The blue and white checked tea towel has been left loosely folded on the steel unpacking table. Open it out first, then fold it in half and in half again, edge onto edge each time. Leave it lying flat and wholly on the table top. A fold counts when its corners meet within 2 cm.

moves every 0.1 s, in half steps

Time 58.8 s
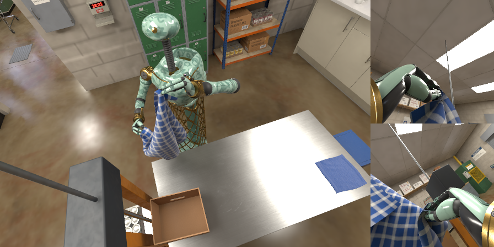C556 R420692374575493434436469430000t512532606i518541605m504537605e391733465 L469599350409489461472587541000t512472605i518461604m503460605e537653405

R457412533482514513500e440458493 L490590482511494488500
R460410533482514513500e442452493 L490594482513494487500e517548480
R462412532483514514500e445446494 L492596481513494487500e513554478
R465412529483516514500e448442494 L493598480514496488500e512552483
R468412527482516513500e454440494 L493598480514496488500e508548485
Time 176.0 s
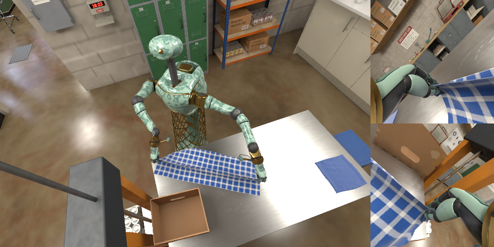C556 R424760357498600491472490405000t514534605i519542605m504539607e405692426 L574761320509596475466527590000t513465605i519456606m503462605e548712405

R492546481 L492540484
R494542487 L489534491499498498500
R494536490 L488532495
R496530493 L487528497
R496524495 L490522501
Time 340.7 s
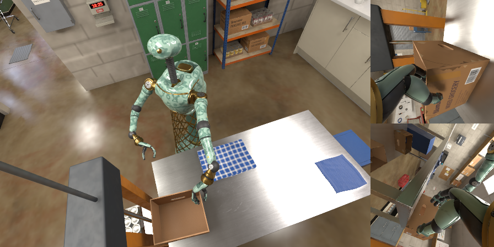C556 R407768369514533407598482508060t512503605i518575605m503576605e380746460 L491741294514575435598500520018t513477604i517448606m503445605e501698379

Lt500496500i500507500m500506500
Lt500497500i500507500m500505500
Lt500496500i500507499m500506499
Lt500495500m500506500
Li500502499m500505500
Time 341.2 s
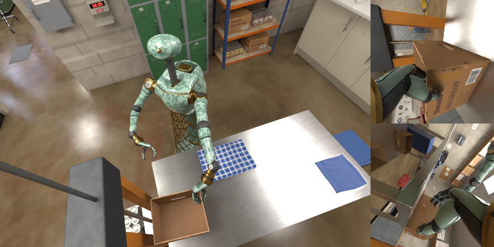C556 R407768369514533407598482508060t512503605i518575605m503576605e380746460 L491741294513575435598500520005t513472605i518456606m503453605e501698379

Lt500495500m500505500
Lt500494498i500505498m500501499
Lt501485494i499512495m501503497
Lt503477489i498518492m501507495
Lt503476488i498518491
Lt503476489i498519491m500507497
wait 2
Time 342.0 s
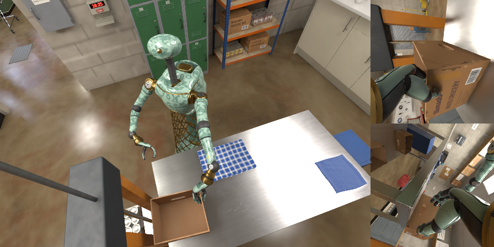C556 R407768369514533407598482508060t512503605i518575605m503576605e379746460 L491741294513575435598500520000t513469604i517458605m503457604e501698379

hold
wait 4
L493498526
L487498547497502500500e486434514
L480498566498506501500e495426525
L474498579500508500500e500432528
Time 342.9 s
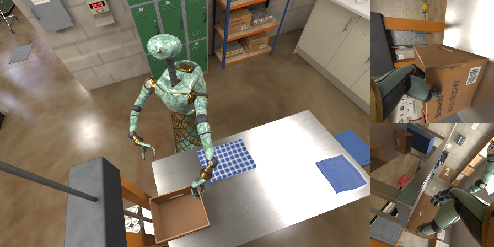C556 R407768369514533407598482508060t512503605i518575605m503576605e380746460 L488741302512574434598501518000t513469604i517458606m503457604e499684383

L474500584502508499500
L474500587502508499500
L474500587502508499500
L474502587500508500500i498520490m501503498
L471502587501508502500
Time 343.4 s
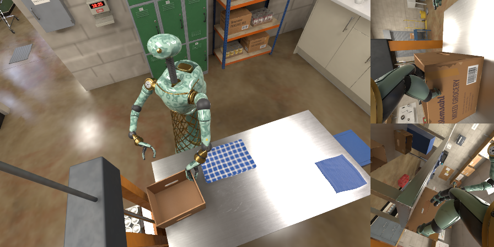C556 R407768369514533407598482508060t512503605i518575605m503576605e380746460 L482741322508574433599500512000t514469604i517457606m503458604e503668394

L472500586503508500500
L474500581502508499500t500476488
L475502576500508500500
L479502562501506502500
L484500547501504502500
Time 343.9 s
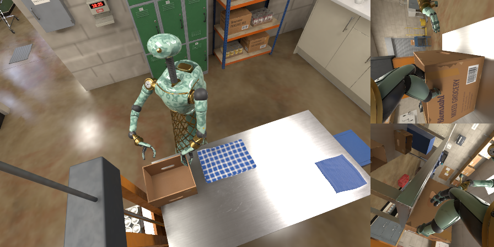C556 R407768369514533407598482508060t512503605i518575605m503576605e380746460 L474741345504574432600500505000t514469604i518457606m504458604e500661402

L490502532
L494500521500504500500
L497500513
hold
hold
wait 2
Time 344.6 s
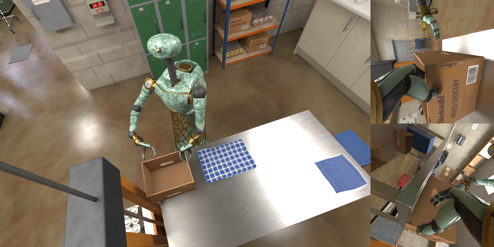C556 R407768369514533407598482508060t512503605i518575605m503576605e380746460 L472741350502574433600500503000t514469604i518457606m504458604e498659404

L501502502
hold
Lt500477489i497521489
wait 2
Lt500488495i499511495m500502499
Lt501500500i501500500m500500501
Lt500501500i500498500m500498500
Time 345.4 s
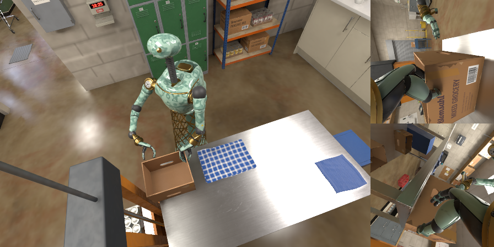C556 R407768369514533407598482508060t512503605i518575605m503576605e380746460 L472741350502574432600500503002t515470604i519456606m504457605e498659404

Lt500502500i500497500m500497500
Lt500503500i500497500m500496500
L501500502t499508500i500489500m500491500
Lt499515500i499485499m500488500
Lt499511500i499485499m500487500
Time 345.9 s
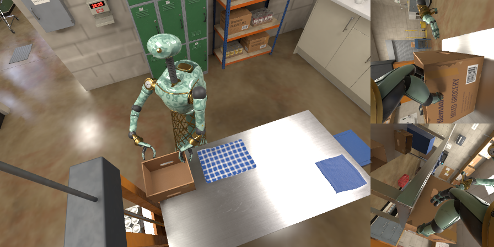C556 R407768369514533407598482508060t512503605i518575605m503576605e380746460 L472741349502574433600500503024t513481604i519443606m504446604e498660404

Lm500489501
Li499496500
hold
hold
hold
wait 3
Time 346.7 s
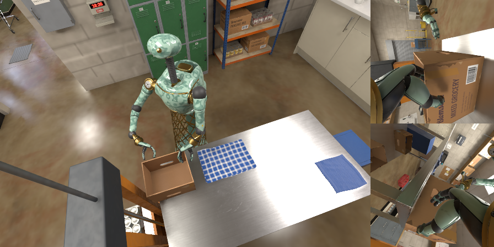C556 R407768369514533407598482508060t512503605i518575605m503576605e380746460 L472741349502574433600500503035t513485604i517437605m504437605e498660404

L502484499t500508500i500492500m500491500
L502464496t500512500i500488500m500487500
L499440493508500501500
L498422486514500501500e514482538
L503422482516498500500e465486529
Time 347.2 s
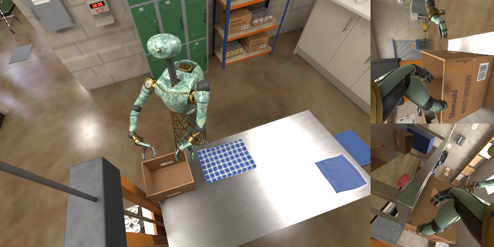C556 R407768369514533407598482508060t512503605i518575605m503576605e380746460 L472729347501577437600500502058t513496604i517425605m504425605e503655412

L498432486518498500500
L495446491518498500500
L496460495516500500500
L499474498511500501500
L502484499507500502500
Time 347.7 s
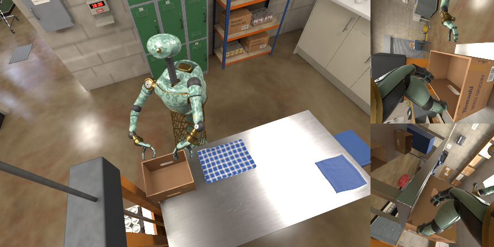C556 R407768369514533407598482508060t512503605i518575605m503576605e380746460 L472715344502586449600499503060t513497604i517425605m504425605e493654415

L501492502503500500500
L503498503
hold
L500500503
hold
hold
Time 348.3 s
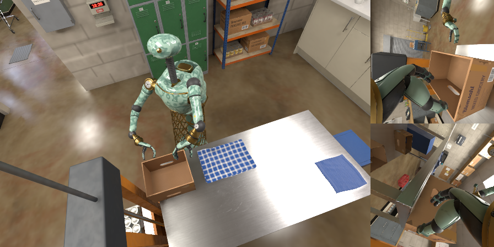C556 R407768369514533407598482508060t512503605i518575605m503576605e380746460 L472714344502587450600499503060t513497604i517425605m504425605e492655415

L516504510503498500500t500490500i500508500m500508500
L537508519506496498500t500486500i500512500m500512500
L553510526509494495500t500486500i500512500m500512500e498500501
L567514533512492493500t500489500i500512500m500512500e487502497
L579520538516490492500t500491500i500512500m500512500e480506491
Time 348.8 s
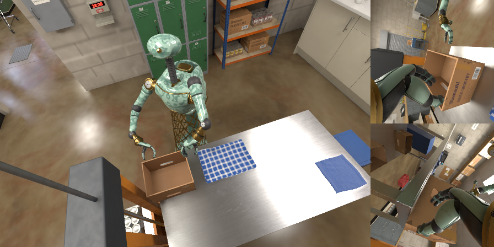C556 R407768369514533407598482508060t512503605i518575605m503576605e380746460 L483717349507590456600496507032t513482604i517438605m504438605e493654416

L587522542518488490500t499491500i500505500m500505500e477510482
L587526542518488490500t500498500i500506500m500506500e480516473
L584532545518490490500t500497500e492516468
L582542546518490490500t500501500i500501500m500501500e511512470
L578550547516488492500t500493498i500505498m500502498
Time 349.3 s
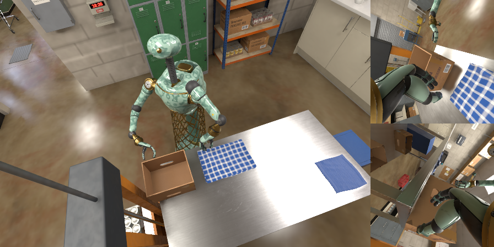C556 R407768369514533407598482508060t512503605i518575605m503576605e380746460 L507725361517595472598487516016t513476604i517447606m504447606e492656411

L575556547516488492500t500498500i500501500m500501500
L572560546517490489500t500495499i500504499m500503499
L571562548517490489500t501489497i500508498m500505499
L571562548516490492500t500501501i500498501m500499501
L571562548516490492500i500496501m500498501
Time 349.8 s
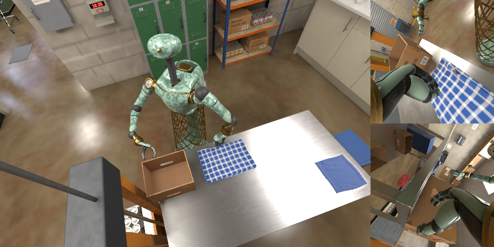C556 R407768369514533407598482508060t512503605i518575605m503576605e380746460 L527742373526596489595477523002t513467602i517454604m504451604e503661402

L570562546515490490500
L566566544515492490500
L559568542514492491500e555540475
L545566535509494492500
L533560527506496495500
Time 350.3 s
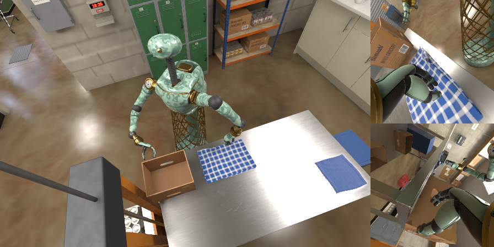C556 R407768369514533407598482508060t512503605i518575605m503576605e380746460 L544760384533594503591468527012t513473605i517448605m504448605e518671395

L519552520
L507542512
L504530507
L502520506
hold
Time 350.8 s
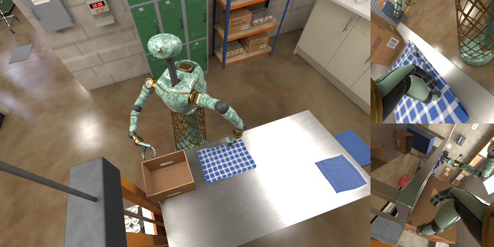C556 R407768369514533407598482508060t512503605i518575605m503576605e380746460 L547771387533594505590467527013t513473605i517448605m504448605e525678394

hold
hold
L500500503
L498500501
L490500501
L482498500
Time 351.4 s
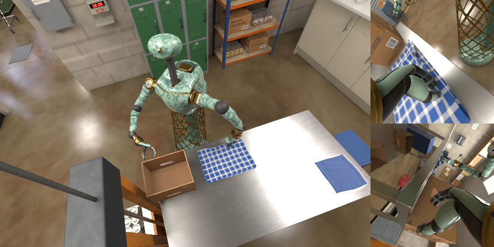C556 R407768369514533407598482508060t512503605i518575605m503576605e380746460 L546771387534594505590466527013t513473605i517448605m504448605e525678394

L473498496
L464500494
L461500494
L462498492
L462498492500500500500
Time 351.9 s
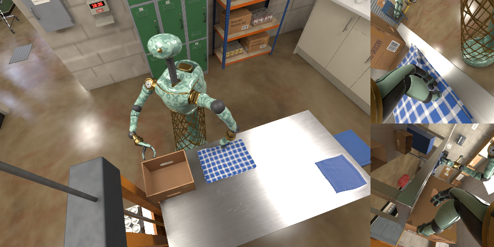C556 R407768369514533407598482508060t512503605i518575605m503576605e380746460 L536771384534594505590466527013t513473605i517448605m504448605e520675393

L461500494e483492498
L461500494500500500500e484492500
L461498494
L461498494
L461500494500500500500
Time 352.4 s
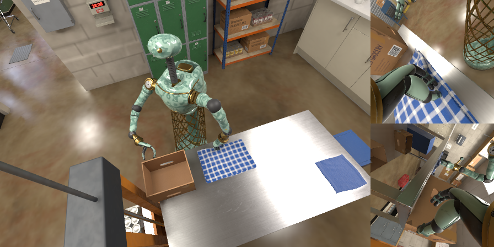C556 R407768369514533407598482508060t512503605i518575605m503576605e380746460 L526771382535594505590465527013t513473605i517448605m504448605e515672393

L460500492
L462500492
L471500496
L479500499
L488500502
